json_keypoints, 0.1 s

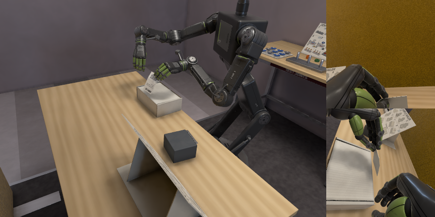R 563 -73 185, 2 0 -100, 13 99 1, 14, tips 15 33 124, 21 61 125, 4 61 125, -12 62 122, -28 64 109. L 499 77 205, 81 1 -59, -46 -61 -64, 0, tips 16 -36 123, 21 -50 125, 4 -49 124, -13 -47 122, -27 -49 109. Base. Camera 678 1245 729, -16 -83 -53, -99 17 3
{"right": {"points": [560.4, -73.6, 304.9, 561.0, -89.8, 184.8, 565.4, -56.4, 185.0], "thumb": [14.9, 32.6, 124.1], "index": [21.1, 61.1, 125.5], "middle": [3.9, 61.3, 124.8], "ring": [-12.3, 62.0, 121.9], "little": [-27.5, 64.2, 109.1]}, "left": {"points": [402.1, 75.4, 275.6, 494.4, 70.5, 198.5, 503.7, 82.7, 211.3], "thumb": [15.6, -35.8, 123.3], "index": [20.9, -49.7, 124.5], "middle": [3.8, -49.1, 124.4], "ring": [-12.6, -46.8, 121.9], "little": [-27.5, -48.5, 109.3]}, "base": [0.0, 0.0, 0.000]}

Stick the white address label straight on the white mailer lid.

{"right": {"points": [560.6, -73.7, 304.7, 561.2, -89.9, 184.6, 565.7, -56.4, 184.9], "index": [21.2, 60.4, 125.7], "middle": [3.9, 61.5, 124.9], "little": [-27.6, 64.2, 109.1]}, "left": {"points": [402.2, 75.5, 275.4, 494.4, 70.6, 198.1, 503.7, 82.8, 211.0], "thumb": [15.5, -36.1, 123.3], "index": [20.9, -49.0, 124.5], "middle": [3.8, -48.1, 124.4], "ring": [-12.6, -46.7, 121.9], "little": [-27.4, -48.5, 109.3]}}
